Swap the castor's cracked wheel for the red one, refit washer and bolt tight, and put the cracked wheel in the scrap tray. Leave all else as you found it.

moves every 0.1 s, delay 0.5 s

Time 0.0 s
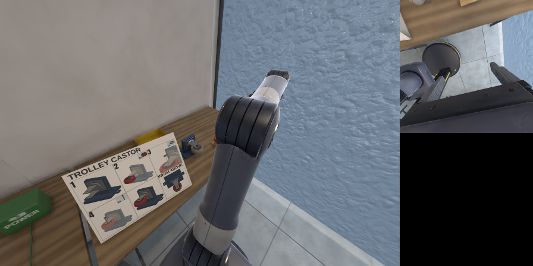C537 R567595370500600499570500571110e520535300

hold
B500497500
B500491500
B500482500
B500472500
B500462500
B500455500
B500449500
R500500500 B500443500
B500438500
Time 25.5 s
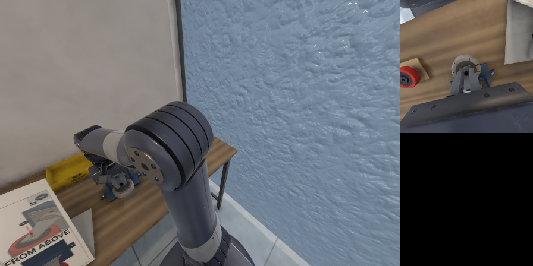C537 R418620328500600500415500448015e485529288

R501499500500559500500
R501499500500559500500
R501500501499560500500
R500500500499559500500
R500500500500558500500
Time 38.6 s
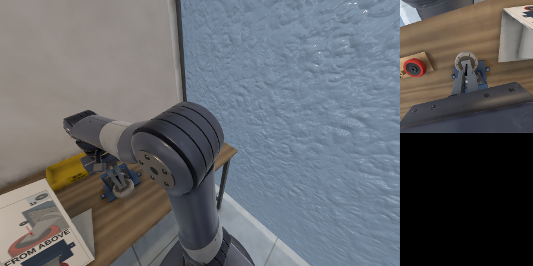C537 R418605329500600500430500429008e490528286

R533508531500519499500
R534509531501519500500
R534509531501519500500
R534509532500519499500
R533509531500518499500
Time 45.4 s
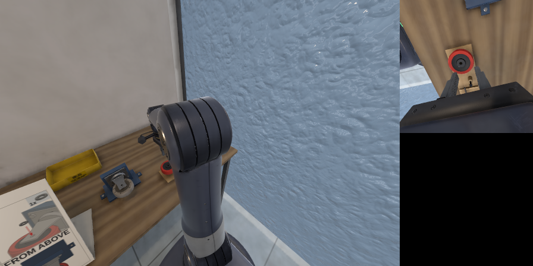C537 R453618360501600500439500580049e493528291

R464501467499544501500
R471507473499537501500
R479511481499528501500
R488513489499518500500
R494510494500510500500
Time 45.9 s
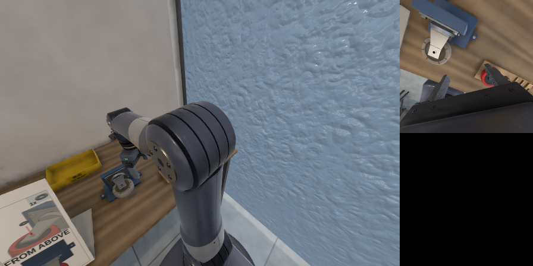C537 R430612339501600500525499597092e491528287

hold
hold
hold
hold
hold
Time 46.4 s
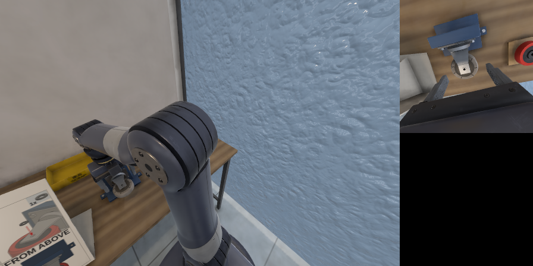C537 R418617328501600500572499570092e486529288

R501500501
hold
hold
hold
hold
hold
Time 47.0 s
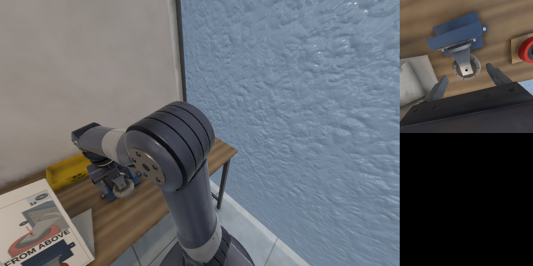C537 R418617328501600500573499569092e486529288

hold
R501503500502500502500
R500507501504500505500
R500511501507500507500
R500514501509500509500
R500515501510500510500
R500515501509500509500
R500512501507500507500
R500508501506500506500
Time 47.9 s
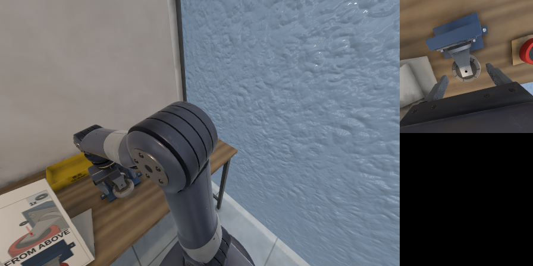C537 R418620328496600504573500569092e488528286

hold
hold
hold
R501500500500500500471
hold
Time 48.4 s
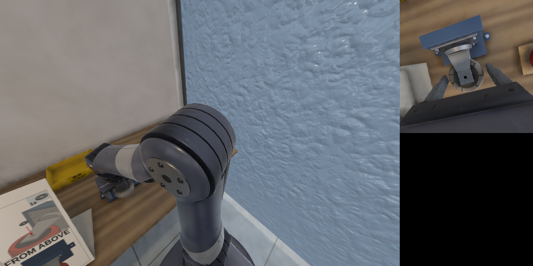C537 R417628329481596520572500569092e493527283

hold
hold
hold
hold
hold
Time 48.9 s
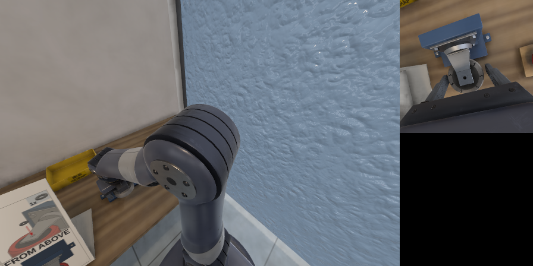C537 R417628329479595522572500569079e494527283

hold
R504500497
R508500492
R514499486
R518499483
R520499480
R521497479
R519490481
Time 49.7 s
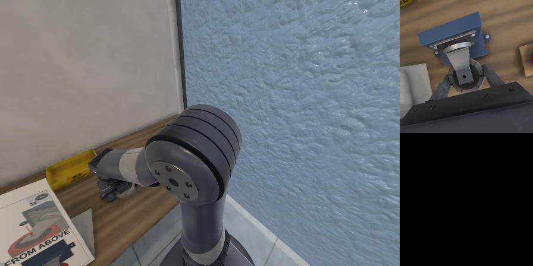C537 R419628327479595522572500569074e496527282

R514482486
R504474496
R494469506
R483471518
R474477528
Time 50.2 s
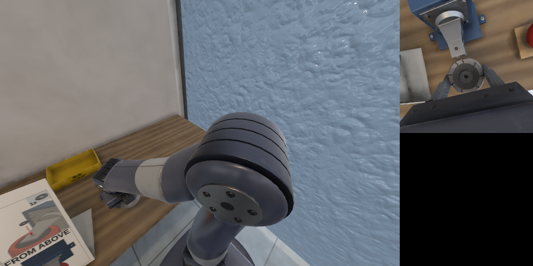C537 R429626316479595523572500569074e509528276

R466484536
R462491539
R458495541
R457497539
R455498536
